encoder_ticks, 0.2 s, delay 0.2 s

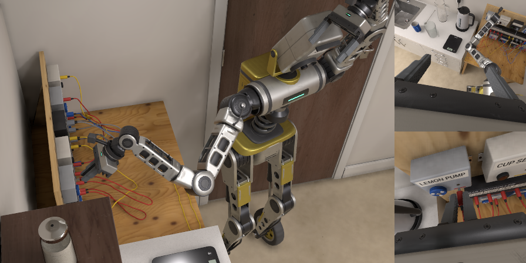R joints 48 48 85 99 -43 -87 -21, -6 -773 281, -21 -68 -70, -95 30 0, 12. L joints 155 1 -85 37 -22 93 -25, 273 -104 735, 4 -75 -67, -99 6 -12, 110. Torso joints 473. Base. Camera 1101 -1117 1646, -57 40 -71, 54 84 5
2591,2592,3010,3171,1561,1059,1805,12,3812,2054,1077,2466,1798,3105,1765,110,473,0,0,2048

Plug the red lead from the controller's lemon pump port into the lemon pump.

2591,2622,3021,3111,1564,1088,1817,0,3813,2048,1077,2460,1798,3106,1765,110,473,0,0,2048
